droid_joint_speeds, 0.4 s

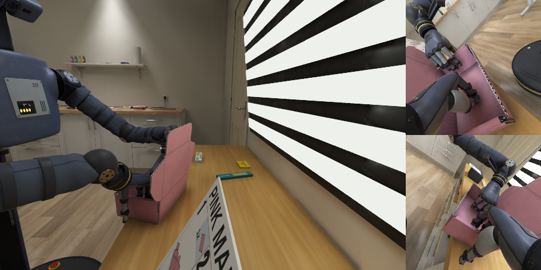R joints 49 50 -69 107 84 -43 -31, 466 -97 47, 5 16 -99, 28 95 17, 66, tips 15 -8 124, 21 69 126, 4 78 125, -12 67 122, -27 62 110. L joints 42 20 -46 81 75 -84 -66, 501 47 17, 1 0 -100, 25 97 0, 0, tips 15 -43 123, 21 -48 125, 7 -47 123, -13 -51 121, -28 -53 109. Torso joints 656. Base. Camera 653 -605 376, 1 98 -22, 100 -1 2

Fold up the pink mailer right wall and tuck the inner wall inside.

[0.00, 0.00, 0.00, 0.00, 0.00, 0.00, 0.00, 0.35, 0.000, 0.000, 0.000, 0.000, 0.000, 0.000, 0.000, -0.012, 0.000, 0.000, 0.000, 0.000, 0.000, 0.000, 0.000, 0.00, 0.00, 0.00, 0.00, 0.00, 0.00, 0.00, 1.00, 0.000, 0.000, 0.000, 0.000, 0.000, 0.000, 0.000, 0.000, 0.000, 0.000, 0.000, 0.000, 0.000, 0.000, 0.000, 0.000, 0.000, 0.000, 0.000]
